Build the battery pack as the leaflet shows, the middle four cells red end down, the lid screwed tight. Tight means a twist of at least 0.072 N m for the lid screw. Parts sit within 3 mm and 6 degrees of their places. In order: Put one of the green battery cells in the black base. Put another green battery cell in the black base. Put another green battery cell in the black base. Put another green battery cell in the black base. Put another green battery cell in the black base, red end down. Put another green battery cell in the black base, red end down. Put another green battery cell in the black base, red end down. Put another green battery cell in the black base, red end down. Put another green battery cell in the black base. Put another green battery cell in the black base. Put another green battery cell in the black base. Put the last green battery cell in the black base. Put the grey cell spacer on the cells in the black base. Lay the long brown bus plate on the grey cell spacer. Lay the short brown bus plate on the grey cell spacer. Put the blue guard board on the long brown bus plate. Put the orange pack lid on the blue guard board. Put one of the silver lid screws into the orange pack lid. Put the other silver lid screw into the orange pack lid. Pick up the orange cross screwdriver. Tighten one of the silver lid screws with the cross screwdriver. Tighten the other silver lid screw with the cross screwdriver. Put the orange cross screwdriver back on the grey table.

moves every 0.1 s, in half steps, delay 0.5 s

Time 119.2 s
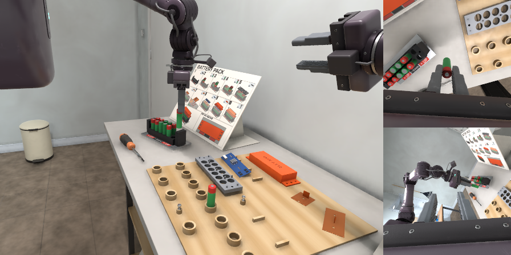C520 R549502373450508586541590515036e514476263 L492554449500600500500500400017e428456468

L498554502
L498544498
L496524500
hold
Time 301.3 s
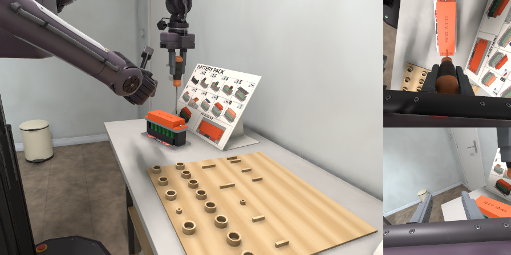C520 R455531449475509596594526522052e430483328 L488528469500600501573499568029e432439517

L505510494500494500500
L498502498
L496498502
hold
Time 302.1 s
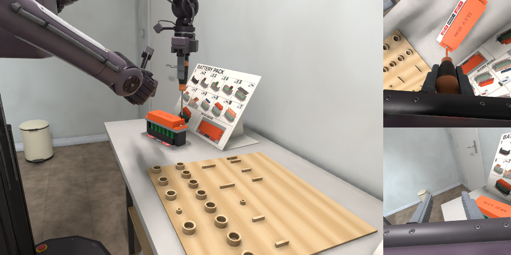C520 R455531449475509596594526522052e430483328 L493531465500600501528499596029e435443510

L496526502
L496520502
L496516502
L496512502500508500500
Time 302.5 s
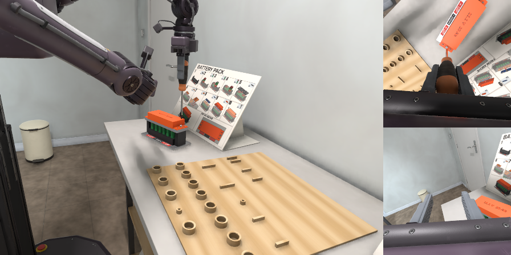C520 R455531449475509596594526522052e430483328 L493531465500600501528499596029e435443510

L498508502500548498500
L498508502500590498500e496482481
L498508502500610500500e492474479
L498508500500616498500e492476479
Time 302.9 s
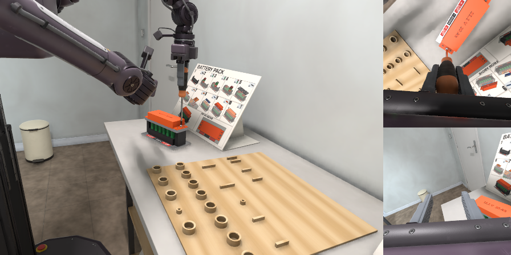C520 R455531449475509596594526522052e430483328 L493537465500600501528499596029e436446510

L498508500500616498500
L498508502500616498500e497490488
L496508502500616498500e501498494
L498508502500608498500e504508498
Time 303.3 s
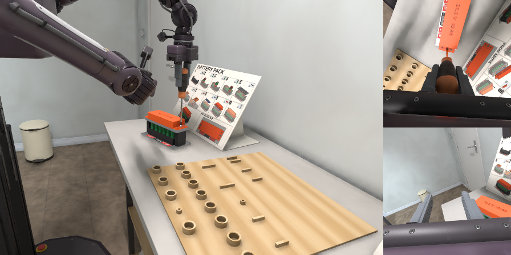C520 R454531449475509596594526522052e430483328 L493537465501600500568500574029e435444509

L498508502500568500500e506512501
Le504510500
L496508502500504498500
hold
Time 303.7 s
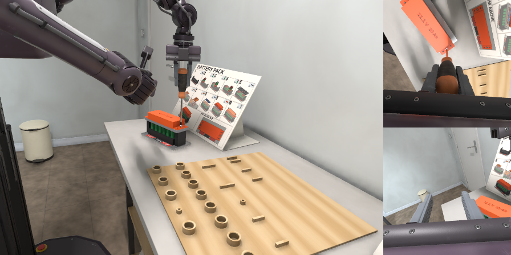C520 R455531449475509596594526522052e430483328 L493537465501600500600499495029e433439506

hold
L498506502500544500500e502504496
L498504502500588500500e501500494
L498504502500604500500e502504496
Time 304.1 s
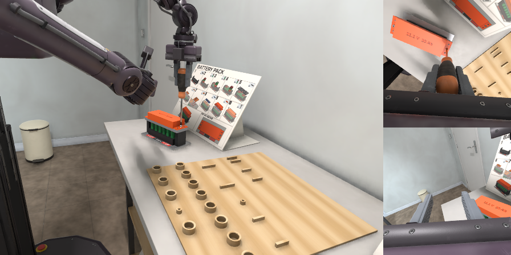C520 R455531449475509596594526522052e430483328 L493537465500600500590500456029e433439506

L498504502500606498500e502506498
L496504502500606498500e502506498
L496504502500606498500e504508498
L498504502500606500500e504508496
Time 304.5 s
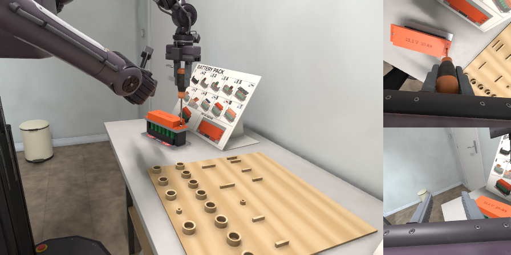C520 R455531449475509596594526522052e430483328 L493537465500600500577499437029e433438506

L498504502500606500500e504508496
L498504502500606500500e503506494
L498504502500606500500e503506494
L496504502500606500500e503506494
